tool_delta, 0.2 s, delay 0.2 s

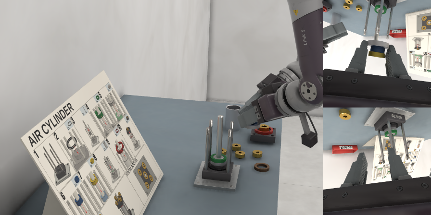R 229 500 1285, -75 58 -32, 39 -1 -92, 42. L 204 438 1109, -43 57 70, -85 0 -53, 37. Base. Camera 633, 0 35 94, 100 -1 0

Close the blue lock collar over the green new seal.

R479441500541503529500 L491500513500500500463 B500500500
